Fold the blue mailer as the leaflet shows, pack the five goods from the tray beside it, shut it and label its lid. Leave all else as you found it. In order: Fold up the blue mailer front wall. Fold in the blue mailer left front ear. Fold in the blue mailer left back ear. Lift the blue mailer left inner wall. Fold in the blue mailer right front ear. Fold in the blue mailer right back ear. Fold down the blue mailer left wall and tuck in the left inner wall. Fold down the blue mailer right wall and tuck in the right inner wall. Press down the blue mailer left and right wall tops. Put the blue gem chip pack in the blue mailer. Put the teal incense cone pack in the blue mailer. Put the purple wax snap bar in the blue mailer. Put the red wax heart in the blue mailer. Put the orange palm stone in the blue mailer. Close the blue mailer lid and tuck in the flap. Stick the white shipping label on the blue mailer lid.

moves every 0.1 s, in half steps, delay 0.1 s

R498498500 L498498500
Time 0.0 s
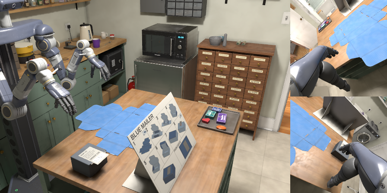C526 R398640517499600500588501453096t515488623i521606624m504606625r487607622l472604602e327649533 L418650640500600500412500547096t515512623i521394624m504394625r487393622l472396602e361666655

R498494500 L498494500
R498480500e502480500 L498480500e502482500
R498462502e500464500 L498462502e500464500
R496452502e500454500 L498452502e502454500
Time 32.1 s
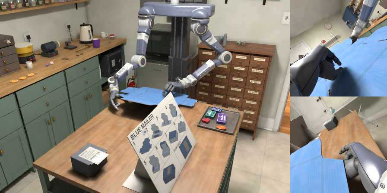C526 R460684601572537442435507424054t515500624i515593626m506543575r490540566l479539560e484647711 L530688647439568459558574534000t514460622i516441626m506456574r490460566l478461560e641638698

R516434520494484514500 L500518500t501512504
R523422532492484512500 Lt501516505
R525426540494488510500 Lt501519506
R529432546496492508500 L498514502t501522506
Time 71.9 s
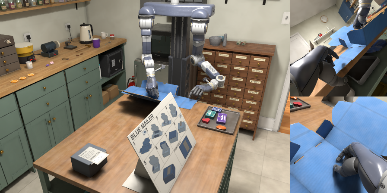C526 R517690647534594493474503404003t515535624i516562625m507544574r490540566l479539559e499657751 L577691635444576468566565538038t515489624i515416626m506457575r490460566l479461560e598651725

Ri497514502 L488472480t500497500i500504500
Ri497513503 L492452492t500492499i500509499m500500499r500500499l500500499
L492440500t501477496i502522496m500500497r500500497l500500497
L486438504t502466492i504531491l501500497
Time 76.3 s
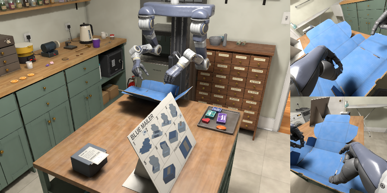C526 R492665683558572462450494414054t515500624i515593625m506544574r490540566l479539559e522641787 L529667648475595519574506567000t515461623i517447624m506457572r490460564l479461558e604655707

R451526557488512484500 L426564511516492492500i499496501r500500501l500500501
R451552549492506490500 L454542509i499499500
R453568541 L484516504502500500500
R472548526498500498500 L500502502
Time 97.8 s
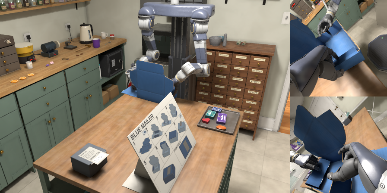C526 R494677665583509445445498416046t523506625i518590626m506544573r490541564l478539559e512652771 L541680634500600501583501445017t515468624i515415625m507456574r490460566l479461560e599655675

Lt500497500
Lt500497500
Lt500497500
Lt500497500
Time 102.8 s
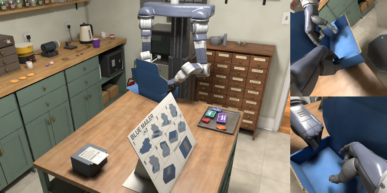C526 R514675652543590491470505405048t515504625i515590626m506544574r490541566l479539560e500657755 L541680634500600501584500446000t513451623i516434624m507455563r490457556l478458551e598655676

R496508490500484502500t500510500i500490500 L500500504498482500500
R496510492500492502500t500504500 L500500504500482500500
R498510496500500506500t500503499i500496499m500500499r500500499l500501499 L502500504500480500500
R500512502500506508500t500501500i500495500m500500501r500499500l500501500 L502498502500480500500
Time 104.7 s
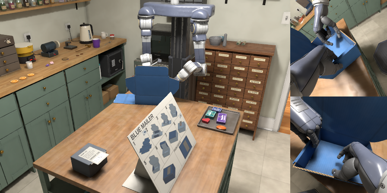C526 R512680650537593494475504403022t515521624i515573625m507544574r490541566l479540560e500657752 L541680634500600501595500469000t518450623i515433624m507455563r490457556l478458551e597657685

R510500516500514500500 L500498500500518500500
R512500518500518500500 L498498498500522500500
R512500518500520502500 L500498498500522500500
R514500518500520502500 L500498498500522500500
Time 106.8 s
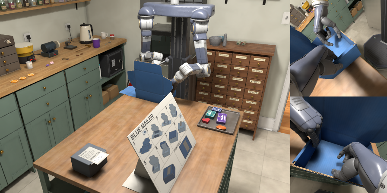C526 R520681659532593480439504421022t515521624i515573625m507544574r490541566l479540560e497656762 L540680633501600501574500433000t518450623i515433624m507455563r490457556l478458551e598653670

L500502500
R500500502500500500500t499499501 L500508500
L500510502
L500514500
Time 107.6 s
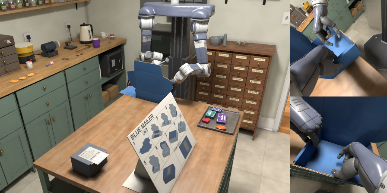C526 R520681659532593481439504421022t515521625i515573625m507544574r490541566l479540560e497656762 L540681633499600501574501433000t518450623i515433624m507455562r490457556l478458551e598653671

hold
L500530502
hold
hold
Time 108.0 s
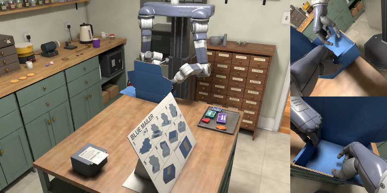C526 R520681659532593481439504421021t515522625i515573625m507544574r490541566l479540560e497656762 L540681633499600501574501433000t518450623i515432624m507455563r490457556l478458551e598653671

Rt499498499 L502528500t503468480i505532487
L502526500t501475486i504524492r500499499
L502524500t500481491i502518495
Rt499497500 L502522500t500485493i501515496
Lt499488494i501512497
Lt499490495i501510498
Rt499497501 L502520500t499491496i501509498
Rt499496501 Lt499492497i501507499
L502524500t499492497
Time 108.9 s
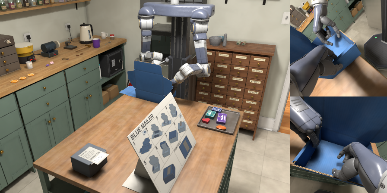C526 R520681659532593481439504421022t515521624i515573625m507544574r490541566l479540560e497656762 L540681633499600501574501433000t518451623i515431624m507455562r490457556l478458551e598653671

L504528500t499493497i501506499
L504532500
L504534500i501505499
Lt499493497
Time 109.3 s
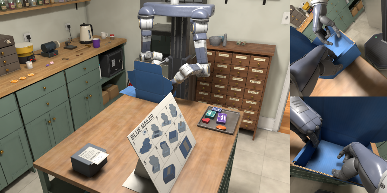C526 R520681659532593480439504421022t515521625i515573625m507544574r490541566l479540560e497656762 L540681633499600500574501433000t518452623i516432624m507454560r490457556l478458551e598653671

L506532500
hold
Li500504500
Lt499488496i501508499m500501503r500501501
Lt501476489i503520494m500501504r500501502l501500501
Rt499498500e508500502 Lt503463478i505533485
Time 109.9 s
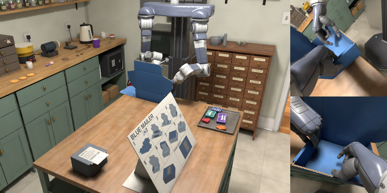C526 R520681659532593481439504421022t515521625i515573625m507544574r490541566l479540560e497656762 L540681633499600500574501433000t518452624i516433625m507454561r490457556l478458551e598653671

Lt503463476i505534484m500501503r499500500
Re516500504 Lt503461476i505535483
Lm500501502l500500499
Re518498506 Lr500499499
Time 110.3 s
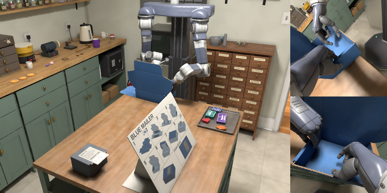C526 R520681659532593481439504421022t515521624i515573625m507544574r490541566l479540560e499656762 L540681633498600500574501433000t518451624i516433624m507454561r490457557l478458552e598654671

Rt499497500e522496506
Re522496506
R500500496t499491500i499506500 L504530500t502473486i503524491m500501501
R496496490t499489500 L504522502t500493498i500506499m500500501
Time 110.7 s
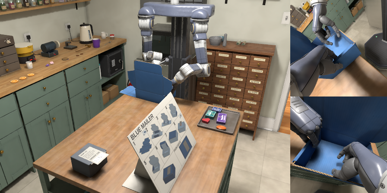C526 R520681659532593481439504421022t515521624i515573625m507544574r490541566l479540560e503655763 L540681633498600500574501433000t518451624i516433624m507454561r490457556l478458551e598654671

R492494484t500488499i500505500 L502514502t500501500i500499500
R488492480 L498504502t500502499i501498500
R484486484500496502500t501500500 L496488506500496498500t500503499i501497500
R476470492500482502500t500504501 L494458510500484498500t500507498i501495500m500501502r500501501l500500501
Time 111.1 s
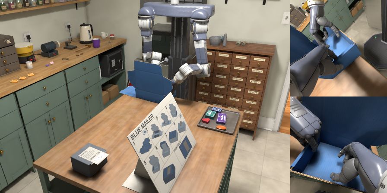C526 R518679656532593481440504420037t515509624i515579625m507544574r490541566l479540560e502656760 L540681633500600501575500433000t518454624i516430625m507454562r490457556l478458551e598654671

R466456501500468502500t500505501 L492436516500474500500t499522499i500486501m500502506r500501502l500501504e504498502
R460450509500464504500 L488442516502470500500t498524500i499489501m500502507r500502503l500501503
R458452513500466506500 L484460514504468498500t498519501i499495500m500500506r500502507l501502505
R452464523496470510500 L482480512506466498500i499503500m499500506r500500504l501501503
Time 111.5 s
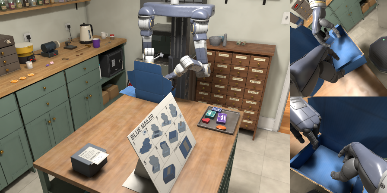C526 R510670656533594489459503409032t515514625i515579625m507544574r490541566l479540560e502657757 L537669636500600501586500449022t517474623i515418626m507456568r490458559l478459554e599654671

R441474535492476516500 L480492512508466498500i500505500m499501505r500500504l500500503
R433482555488484520500 L480496514508464498500t499500501i500506500r500500502l500500502
R431488569482490522500e569476567 L482496516506464498500i500506500r500500502
R435494575478492522500e585466575 L482496516506464498500m500500501r500500502l501500501
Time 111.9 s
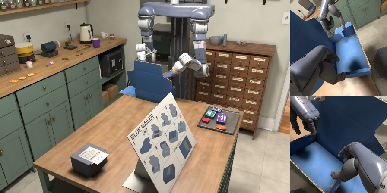C526 R495664667521596484475490404032t515514625i515579625m507544574r490541566l479540560e511654765 L532667638501600508597501477023t515479625i515425626m506457573r490459564l478460558e597655677

R443500573476492522500e583454573 L480496516508464498500l501500501
R455510569474492522500e577442575 L476500516508466498500r500501501
R465520565472492520500e567432575 L474506516508466498500r500501501
R471526566472494518500 L472514520508468498500l500500501
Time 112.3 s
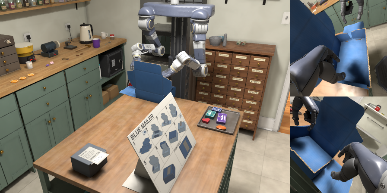C526 R484666681509594466484468407032t515514625i515579625m507544574r490541566l479540560e528642781 L527667642500599515600500504022t515479625i515427626m506457574r490460566l479460559e595657682

R475528568472494516500 L470520521508468498500
R473530568470494513500e531454535 L466526523508468498500
R469532563468494513500e532478503 L464530525508468498500
R473542556470494513500 L476522516504478498500
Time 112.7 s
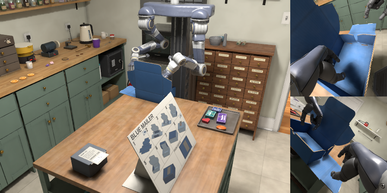C526 R477672695501584446492447416032t515514625i515579625m507544574r490541566l479540560e535632790 L520673647497598521596497528022t515479625i515427626m506457574r490460566l479460560e594657689

R479556546476494512500
R488576524486496508500
R494590506494500504500 L502500502
R498562498
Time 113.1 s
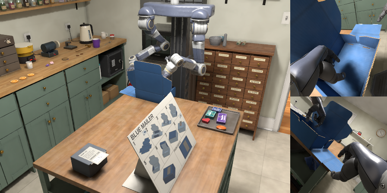C526 R473685701497577437497437423032t515514625i515579625m507544574r490541566l479540560e536635786 L518674648497598521595496531022t515479625i515427626m506457574r490460566l479460560e594658690

R500522500
hold
hold
hold
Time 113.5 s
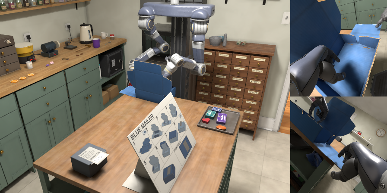C526 R473691700497577436497436423032t515514625i515579625m507544574r490541566l479540560e534638783 L518674648497598521595497531022t515479625i515427626m506457574r490460566l479460560e594658691

hold
hold
R502500498
hold
hold
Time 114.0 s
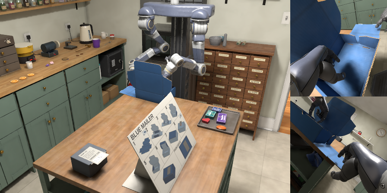C526 R473691700497577437497436423032t515514625i515579625m507544574r490541566l479540560e534638783 L518674648497598521595497531022t515479625i515427626m506457574r490460566l479460560e594658691

hold
L498524502500496500500
L496548504500490500500
L496556506500490500500
L494552508500490500500
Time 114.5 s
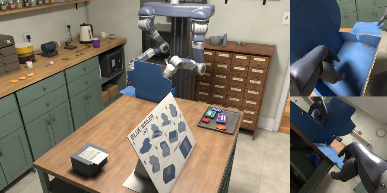C526 R473691700497577437497436423032t515514625i515579625m507544574r490541566l479540560e534638783 L518681648496598521594496535022t515479625i515427626m506457574r490460566l479460560e594658697

L496546504500492500500
L498538500
L500532498
Re494498508 L500528500
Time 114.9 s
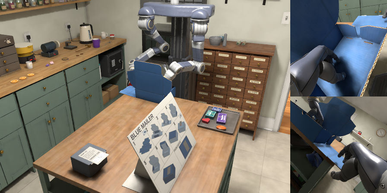C526 R473691700497577437497436423032t515514625i515579625m507544574r490541566l479540560e534638783 L517689649495598521592496539022t515479625i515427626m506457574r490460566l479460560e594657700

R500500500e484496522 L504528502
Re477492534 Li499497501
Re473488538
Re471486536
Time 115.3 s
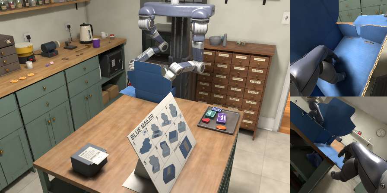C526 R473691701497577436497436423032t515514625i515579625m507544574r490541566l479540560e530636789 L516690648494598520592498539021t515479625i516429625m506457574r490460566l479460560e594657701

R498500496e471488532 Li499496501
R492504486500498500500e478506508 L504528502
R482506472 Lt500500499i498495501
R479502462
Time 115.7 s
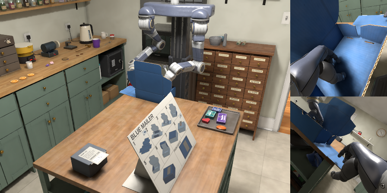C526 R473691700497577436497436423032t515514625i515579625m507544574r490541566l479540560e526635792 L516690648494598520592498539021t515479625i516429625m506457574r490460566l479460560e594657701

R481494464 Li498495501
R488476476 L504528502504498496500i498494501
R496460490 Lt500498500i498493501
R504446492 Li498492502
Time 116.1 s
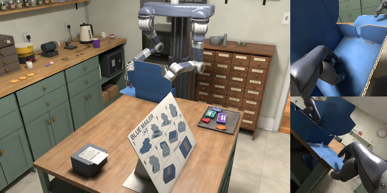C526 R469689693498577436498436423032t515514625i515579625m507544574r490541566l479540560e522639790 L516690648493598520592499539022t515480624i515430625m506457574r490460566l479460560e594657701

R512438486e502478524 Lt500497501i499499501
R516434482t500501500e500476526 Lt501492499i500506499m500500498r500500498l500500498
R520434480t500502499e500478524 Lt501487498i501511498m500500497r500500497
R524440478e502478522 Lt501489498i501509498l501500497
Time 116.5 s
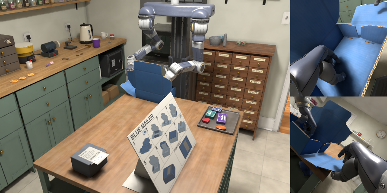C526 R472675691497577436498436423033t515513625i515579625m507544574r490541566l479540560e522634796 L516690648493598520592499540021t515480624i515430625m506457573r490460565l478460559e594657701

R532446477t500503499e502480520 Lt501490499i501507499m500500497r500500497
R538450473t500503500e498482518 Lt500497500i500504500m500500497r500500497l501499498
R542454471e494486518 Lt500501501i500501501m500500497l500500498
R549462469e490488516 Lt499503501i499500501m500500497r500500497l500500498
